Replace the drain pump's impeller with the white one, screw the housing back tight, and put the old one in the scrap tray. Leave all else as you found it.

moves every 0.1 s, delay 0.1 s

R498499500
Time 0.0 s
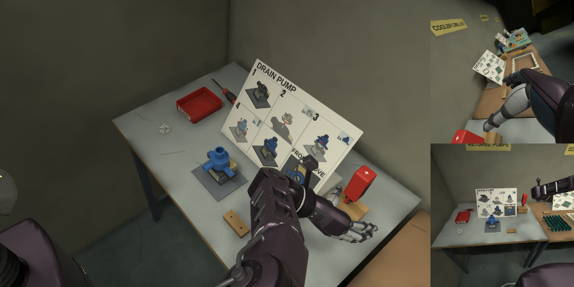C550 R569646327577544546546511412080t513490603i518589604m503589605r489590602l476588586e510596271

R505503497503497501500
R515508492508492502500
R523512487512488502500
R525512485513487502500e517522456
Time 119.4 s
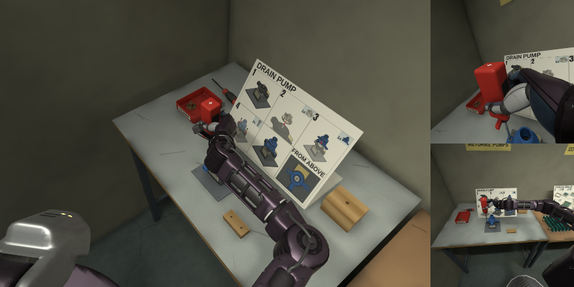C550 R496665408451555568573483567035t524515606i518564606m504562606r489560600l477584588e539652308

hold
hold
R498506500499501500500
hold
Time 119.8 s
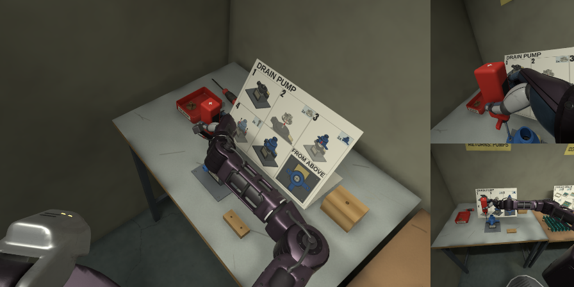C550 R496664408451555567572483567036t524515606i518564606m504562606r489560601l477584588e539652308

hold
hold
hold
R500507501r500502501
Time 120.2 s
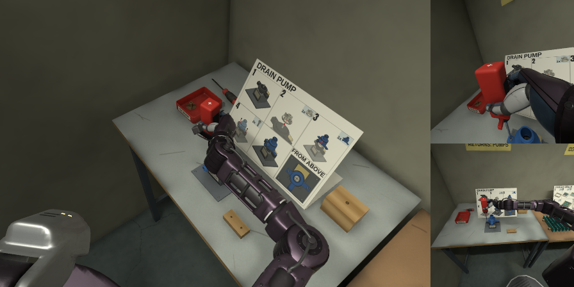C550 R495664408450555567572483567037t522515606i518565606m504564607r489563601l477584588e539652308

Rr500503501
Rr500504501
Rt497520496
R501505502i499490498m500490497r500499500
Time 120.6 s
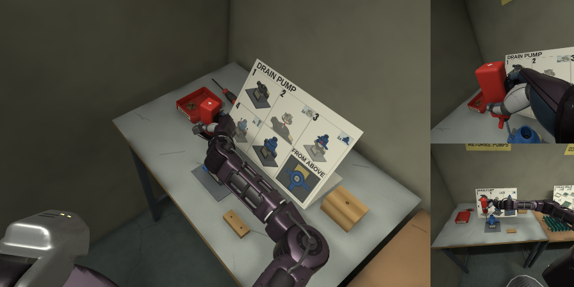C550 R495665407450555567572483568037t522516606i518566606m504565607r489567603l477584588e539652308

R501502502
R501501502499499500500
R502501502499493500500
R502501502500489499500
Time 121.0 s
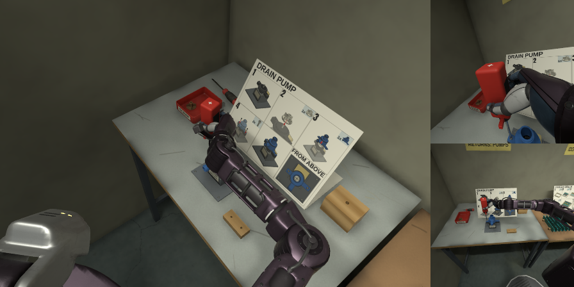C550 R495664408448555565570484570037t521516606i518566606m504565607r489566603l477584588e539652308

R502501502500488499500e506488497
R501500501500491500500
R500498500500496500500
R498495499
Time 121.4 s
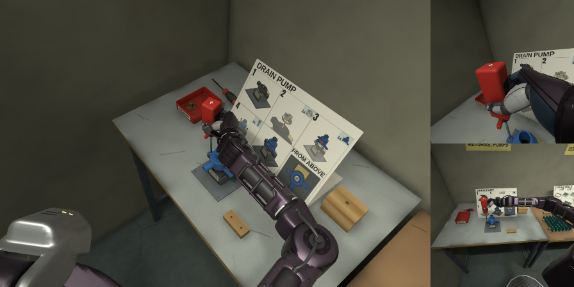C550 R496664408439555557559484579036t522516606i517566605m503564606r489566603l477584588e542648306

R498492499
R498489499
R499490499
R499493499
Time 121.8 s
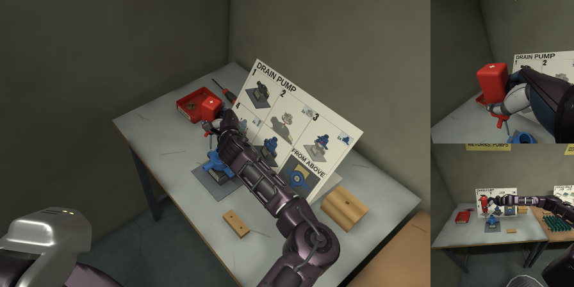C550 R496662408439555557559484579036t520516606i517565605m503564606r489566603l477584588e542646306

R499496499
hold
hold
hold
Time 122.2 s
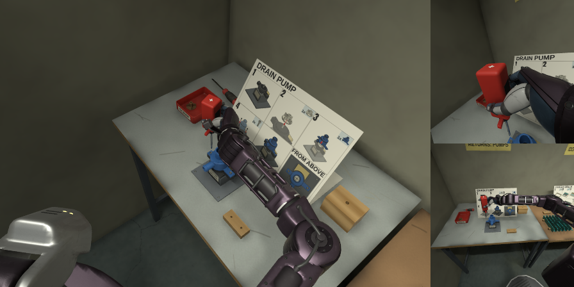C550 R496661408439555557559484579036t520516606i517565605m503564606r489566603l477584588e542645306

R499476499
R501456498
R510455494500502500500e506467495
R522470490499504500500e512477487
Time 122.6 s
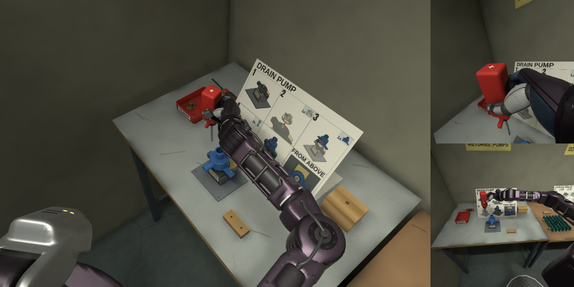C550 R496650408439555557559484579036t520516606i517565605m503564606r489566603l477584588e542640306

R538485487499507500500e517487481
R548496484499508500500e521495475
R552499482499509500500
R551499480499508500500
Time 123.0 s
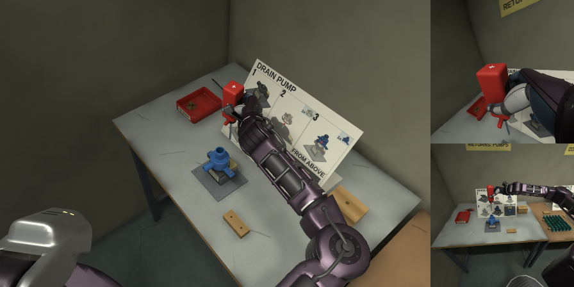C550 R513645402445556562567485573036t520516606i517565605m503564606r489566603l477584588e549634299

R550501478499507499500
R549503477499506499500e519501467
R548506476499504500500e517500467
R548507476500503500500e515499467
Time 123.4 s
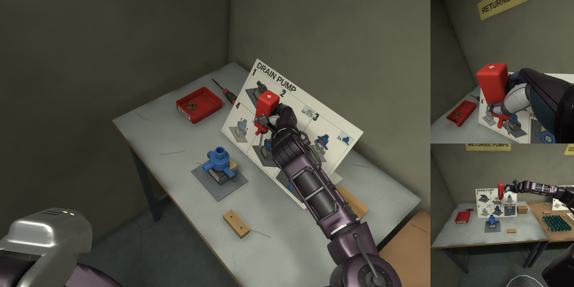C550 R534646393451557566573485566036t520516606i517565605m503564606r489566603l477584588e557634286

R549508476500503500500
R549508475500503500500
R548508475499503500500
R548507475499503499500
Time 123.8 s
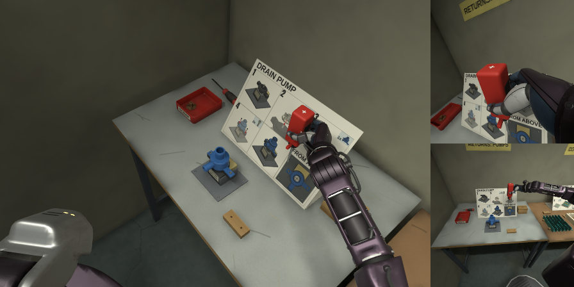C550 R554650383454557568576486563036t520516606i517565605m503564606r489566603l477584588e562635273

R548506477499503499500e505498477
R548506478500503500500e504499482
R549506477500503500500e503503482
R549507476500503500500e502507484
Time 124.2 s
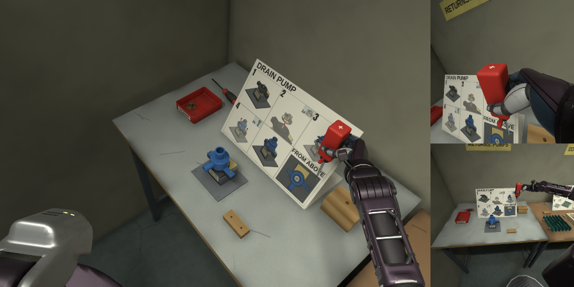C550 R574653374457558569578486560036t520516606i517565605m503564606r489566603l477584588e564635264

R547508476499503499500
R542510479500503499500
R527517486
R513522493500501500500
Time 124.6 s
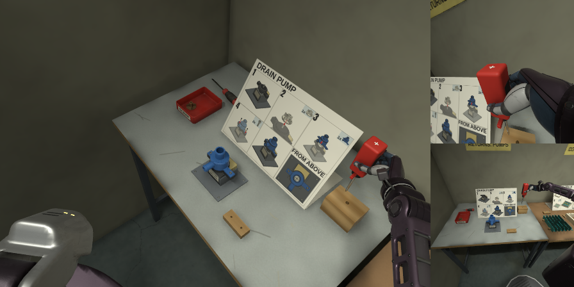C550 R593658365460558571581486557036t520516606i517565605m503564606r489566603l477584588e565639259

R503517497
R499508499
hold
hold
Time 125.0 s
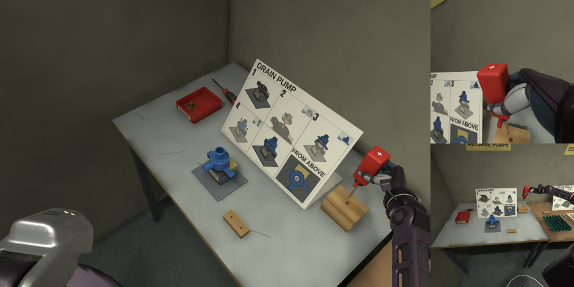C550 R595664364460558571581486557036t520516606i517565605m503564606r489566603l477584588e565643259

hold
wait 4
R497499498499500499500
R497501497497501499500
R497502497
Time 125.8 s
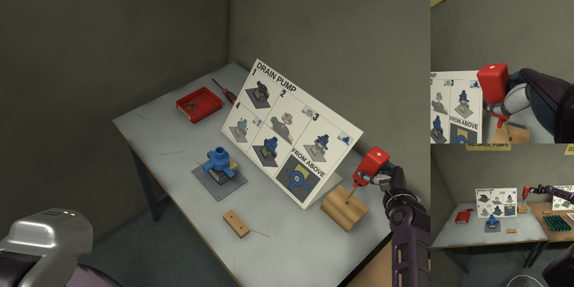C550 R595664364460559570581487557036t520516606i517565605m503564606r489566603l477584588e565643259

R497501499
R498504500
R498507500
R498511500
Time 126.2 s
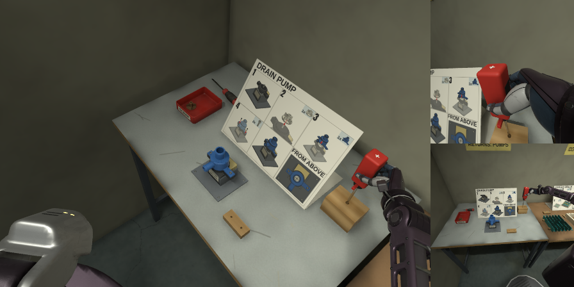C550 R595666363461560570581488557036t520516606i517565605m503564606r489566603l477584588e565643258

R498514499
R498519499
R498523499
R498524500
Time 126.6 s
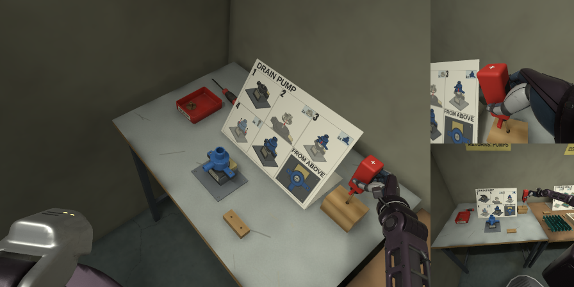C550 R595674363461560570581487557036t520516606i517565605m503564606r489566603l477584588e565646259

R498522499
R498516499
R498510498
R498504498
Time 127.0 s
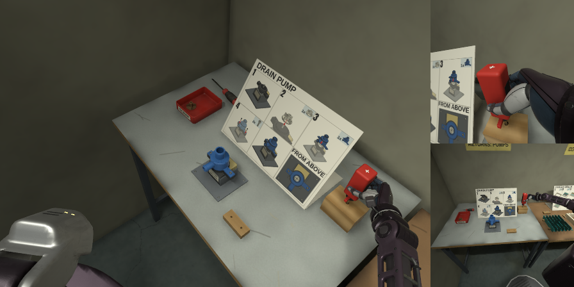C550 R595682363461560570581487557036t520516606i517565605m503564606r489566603l477584588e564652259

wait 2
Rt499515497i500493499m500493498r500499500
R498498500t500505500i500498500m500498500
Rt500499500i500501500m500501500r500501500l500501500
R498497499t500497500i500503500m500503500r500504500l500502499
R498497499t500496500i500505500m500505500r500506500l500502499
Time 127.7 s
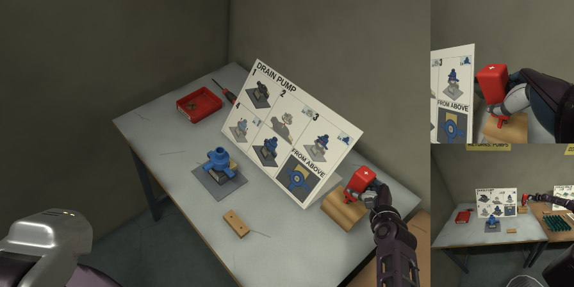C550 R595683363461560570581487557040t519514606i517567606m503566606r489566603l477585588e564652259

Rt497483498i500516500m500515499r500516500l500503499
R499499500t495481498i500516500m500517499r500515499
R499499500t495486499i500510500m500512499l500502499
Rt496495499i500502499
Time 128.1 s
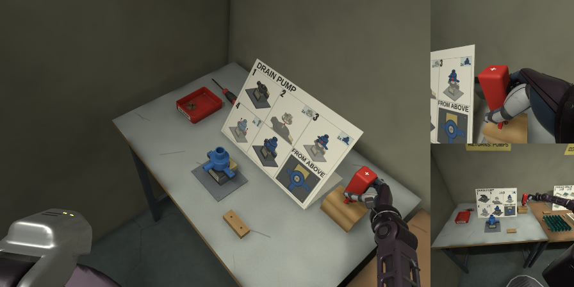C550 R595682363461560570581487557072t516497605i517583606m503582606r489582602l477586587e564652259

Rr500501500
hold
R503497493
R511494481
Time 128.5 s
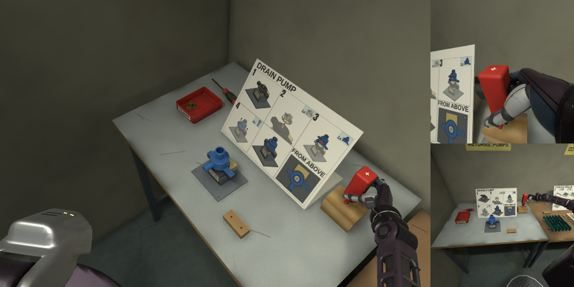C550 R595682363461560570581487557075t513495604i517583605m503584605r489584602l476588586e564652259

R517492471l500498501
R517490468l500496502e502497478
R511486467e502492474
R502479465
